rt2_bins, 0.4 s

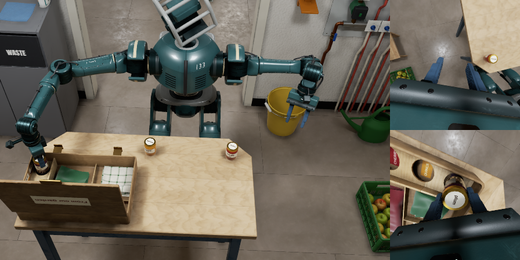R 450 -590 102, 0 0 -100, -82 -57 0, 51. L 369 441 301, 34 -16 -93, -43 -90 0, 50. Base. Camera 1552 27 1586, -66 1 -75, -2 100 3

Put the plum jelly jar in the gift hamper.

0 130 127 124 126 129 128 155 128 128 128 128 128 128 139 128 128 128
